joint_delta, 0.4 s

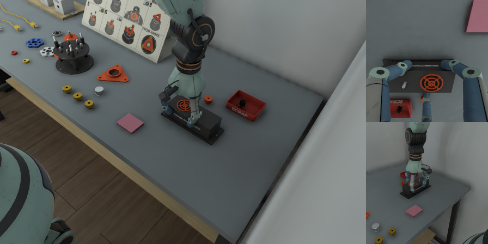R joints 12 38 107 2 31 -80, 476 -103 43, 1 0 -100, 40 92 0, 73, tips 0 -43 147, 37 20 146, -42 24 147. Torso joints 321. Base. Camera 65 -444 565, 53 44 -73, 69 -72 7

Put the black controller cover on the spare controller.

R500500499500500500510t500494500i506502500m495503500 B500500500
